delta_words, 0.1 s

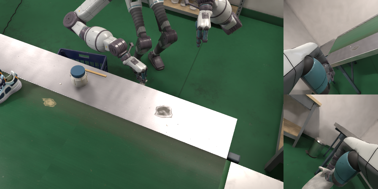R 61 1327 1095, 27 92 -27, 68 -38 -63, 0, tips 21 36 153, 27 56 152, 9 56 79. L 345 1042 1128, -1 92 -39, 2 39 92, 0, tips 30 -54 100, 26 -60 154, 8 -54 93. Camera 1997, 3 80 60, 100 -4 0

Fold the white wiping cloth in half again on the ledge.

R up 20t501511497i501495498m500500500 L left 1 up 20 near 1 tipaway 0t500499500i500501500m501499500
